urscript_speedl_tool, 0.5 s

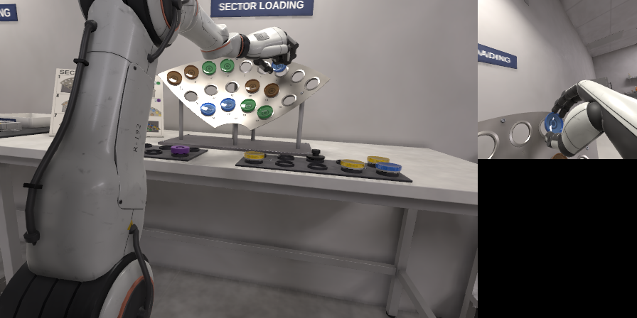R 131 -146 971, 43 44 79, 78 -62 -9, 46, tips 22 32 176, 33 99 178, 8 99 178, -14 60 80, -31 59 72. Base. Camera 1007, 1 21 98, 100 -5 0

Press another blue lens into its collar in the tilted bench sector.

speedl(in_tool([0.002, -0.006, 0.036, 0.00, 0.00, 0.00]), a=5)
rq_move(197)
set_thumb([-0.003, 0.001, 0.002])
set_index([0.000, 0.000, 0.000])
set_middle([0.000, 0.000, 0.000])
set_ring([0.000, 0.000, 0.000])
set_little([0.000, 0.000, 0.000])
set_base([0.000, 0.000, 0.000])
